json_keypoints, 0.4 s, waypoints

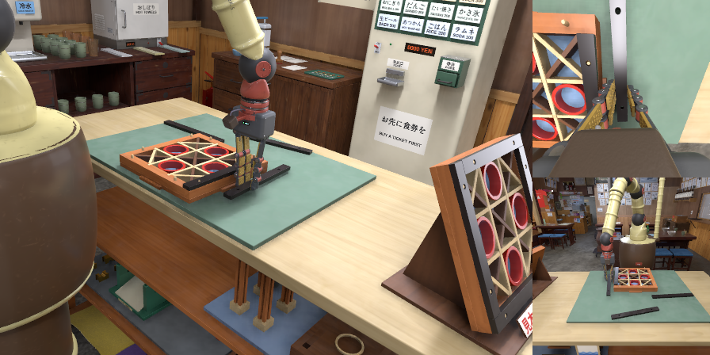R 497 -246 41, 1 1 -100, 8 -100 0, 23. Base. Camera -249 -889 507, 71 56 -42, 65 -76 8
{"arm": {"points": [496.1, -246.9, 161.2, 495.6, -224.8, 41.4, 498.9, -267.7, 41.1]}, "base": [0.0, 0.0, 0.000]}

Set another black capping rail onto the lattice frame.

{"arm": {"points": [490.8, -225.2, 221.3, 490.5, -207.0, 101.3, 493.1, -242.1, 101.2]}}
